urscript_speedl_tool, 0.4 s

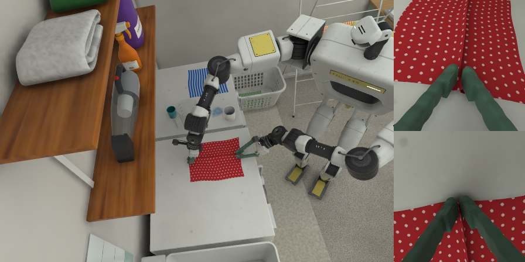R -208 1222 658, -26 97 -1, -5 0 100, 3. L 51 1218 670, -82 57 -4, -5 0 100, 5. Camera 1238, -12 82 57, 99 14 0

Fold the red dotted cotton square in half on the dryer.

speedl(in_tool([-0.002, -0.001, -0.003, -0.01, 0.00, 0.01]), a=5) # right
rq_move(255) # right
speedl(in_tool([-0.001, 0.000, -0.004, 0.01, 0.01, 0.01]), a=5) # left
rq_move(241) # left
